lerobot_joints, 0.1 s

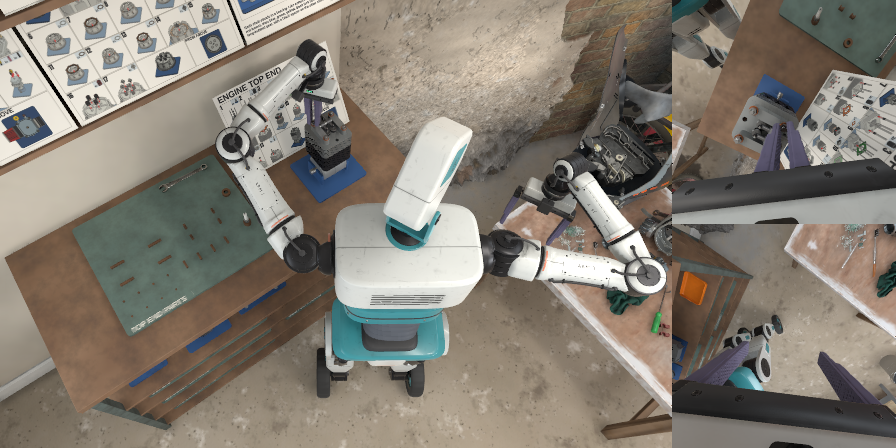R joints 74 109 -57 135 -63 105 -119, 196 -388 179, -18 10 -98, -50 -87 0, 128. L joints 111 36 -90 78 -76 105 -153, 518 221 265, 0 0 -100, 29 96 0, 12. Torso joints 403. Base. Camera -430 190 1465, 45 -2 -89, -1 -100 2
{"right_j1.pos": 73.8, "right_j2.pos": 108.6, "right_j3.pos": -56.9, "right_j4.pos": 134.8, "right_j5.pos": -63.3, "right_j6.pos": 104.7, "right_j7.pos": -119.0, "right_grip.pos": 100, "left_j1.pos": 110.8, "left_j2.pos": 36.0, "left_j3.pos": -90.0, "left_j4.pos": 78.3, "left_j5.pos": -75.9, "left_j6.pos": 105.0, "left_j7.pos": -153.0, "left_grip.pos": 9, "t1.pos": 402.8, "forward.pos": 0.0, "left.pos": 0.0, "turn_left.pos": 0.0}

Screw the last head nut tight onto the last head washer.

{"right_j1.pos": 73.9, "right_j2.pos": 108.6, "right_j3.pos": -56.9, "right_j4.pos": 134.8, "right_j5.pos": -63.3, "right_j6.pos": 104.7, "right_j7.pos": -119.0, "right_grip.pos": 100, "left_j1.pos": 110.8, "left_j2.pos": 36.0, "left_j3.pos": -90.0, "left_j4.pos": 78.3, "left_j5.pos": -75.7, "left_j6.pos": 105.3, "left_j7.pos": -153.4, "left_grip.pos": 21, "t1.pos": 402.8, "forward.pos": 0.0, "left.pos": 0.1, "turn_left.pos": 0.0}
